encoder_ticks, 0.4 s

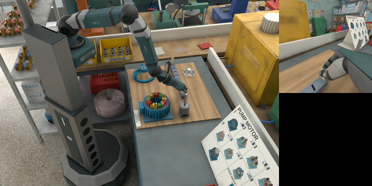R joints 64 70 94 -37 54, 372 -563 91, 62 -16 -77, -25 -97 0, 0, tips 15 38 125, 16 55 126, 6 43 73. Torso joints 859. Base. Camera -682 -1039 1113, 58 45 -68, 59 -81 -4
2779,2845,3122,1631,2667,0,15,38,125,16,55,126,6,43,73,859,0,0,2048

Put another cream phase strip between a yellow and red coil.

2780,2811,3147,1639,2663,0,16,49,120,18,44,122,6,43,69,859,0,0,2048
